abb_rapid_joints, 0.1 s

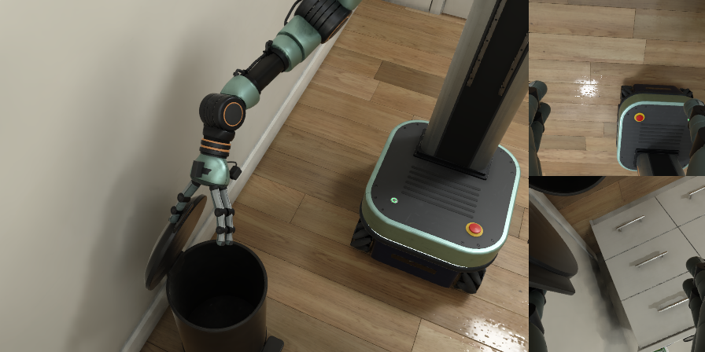R joints 22 27 58 52 -41 -100, 670 -445 621, 72 12 -68, 17 93 34, 126, tips 0 -75 145, 12 74 147, -12 74 147. L joints 5 0 108 0 -113 90, 432 237 649, 0 0 -100, 0 -100 0, 126, tips 0 75 145, 12 -74 147, -12 -74 147. Torso joints 554. Camera 1125 -90 1499, -56 -26 -78, -43 90 1
T_ROB_R: MoveAbsJ [21.6,27.2,57.9,51.5,-41.2,-99.5], vmax, fine, tool0;
T_ROB_R: g_MoveTo 126.1;
T_ROB_R: Set_thumb [0.0,-75.4,145.4];
T_ROB_R: Set_index [11.5,73.7,146.7];
T_ROB_R: Set_middle [-11.5,73.7,146.7];
T_ROB_L: MoveAbsJ [5.3,0.0,108.1,-0.1,-113.3,89.9], vmax, fine, tool0;
T_ROB_L: g_MoveTo 126.1;
T_ROB_L: Set_thumb [0.0,75.2,145.4];
T_ROB_L: Set_index [11.5,-74.1,146.5];
T_ROB_L: Set_middle [-11.5,-74.1,146.5];
Set_torso [554.2];

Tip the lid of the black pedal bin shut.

T_ROB_R: MoveAbsJ [20.4,24.2,59.7,52.6,-41.3,-97.0], vmax, fine, tool0;
T_ROB_R: Set_thumb [0.0,-74.9,145.6];
T_ROB_R: Set_index [11.5,73.6,146.8];
T_ROB_R: Set_middle [-11.5,73.6,146.8];
